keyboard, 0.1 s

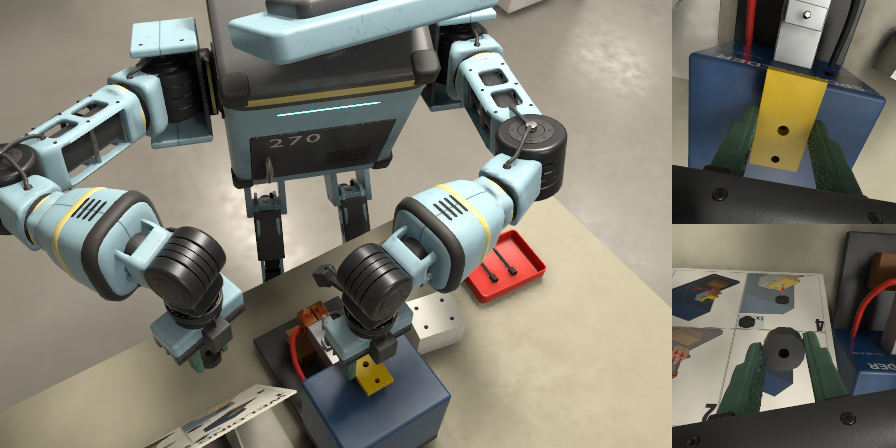R -159 839 429, -1 100 0, 67 0 74, 33. L 58 886 442, 0 100 -1, 85 1 53, 43. Base. Camera 1091, 1 79 62, 100 -2 0

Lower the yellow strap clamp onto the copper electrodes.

R> x9 L> a12 w19 x8
